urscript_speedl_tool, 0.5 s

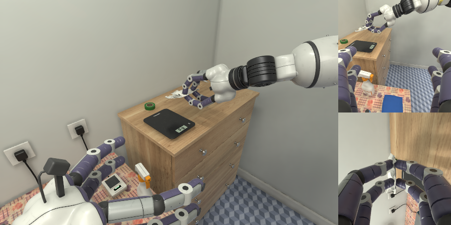R 97 379 793, -60 50 62, 35 86 -36, 0, tips 30 -12 233, 29 12 231, -29 13 231, -29 -12 232. L -52 332 282, 63 24 74, 77 -7 -64, 202, tips 29 117 235, 29 -117 234, -29 -116 234, -29 117 235. Camera 1485, -1 52 85, 100 2 0

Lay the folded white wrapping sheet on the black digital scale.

speedl(in_tool([-0.087, -0.027, 0.051, 0.00, 0.00, 0.00]), a=5) # right
rq_move(255) # right
set_thumb([0.000, 0.000, 0.000]) # right
set_index([0.000, 0.000, 0.000]) # right
set_middle([0.000, 0.000, 0.000]) # right
set_ring([0.000, 0.000, 0.000]) # right
speedl(in_tool([0.000, -0.001, -0.002, 0.00, 0.00, 0.00]), a=5) # left
rq_move(0) # left
set_thumb([0.000, 0.000, 0.000]) # left
set_index([0.000, 0.000, 0.000]) # left
set_middle([0.000, 0.000, 0.000]) # left
set_ring([0.000, 0.000, 0.000]) # left
